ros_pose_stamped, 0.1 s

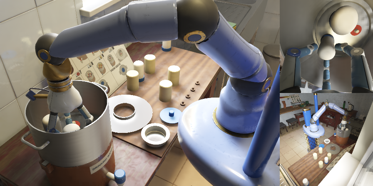R 369 415 249, -6 3 -100, 10 -99 -4, 54, tips 0 -35 147, 30 17 146, -30 18 146. Base. Camera -144 671 805, 54 -57 -62, -73 -68 -1
pose: {position: {x: 0.3688, y: 0.4146, z: 0.2494}, orientation: {x: -0.998, y: -0.053, z: 0.030, w: 0.017}}
gripper: {position: 0.0538}
thumb: {thumb_x: 0.0000, thumb_y: -0.0351, thumb_z: 0.1465}
index: {index_x: 0.0300, index_y: 0.0171, index_z: 0.1464}
middle: {middle_x: -0.0302, middle_y: 0.0178, middle_z: 0.1464}
base: {forward: 0.0000, left: 0.0000, turn_left: 0.000}

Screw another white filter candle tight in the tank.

pose: {position: {x: 0.3688, y: 0.4139, z: 0.2462}, orientation: {x: -0.998, y: -0.052, z: 0.029, w: 0.018}}
gripper: {position: 0.0536}
thumb: {thumb_x: 0.0000, thumb_y: -0.0349, thumb_z: 0.1465}
index: {index_x: 0.0299, index_y: 0.0174, index_z: 0.1463}
middle: {middle_x: -0.0302, middle_y: 0.0178, middle_z: 0.1459}
base: {forward: 0.0000, left: 0.0001, turn_left: 0.000}
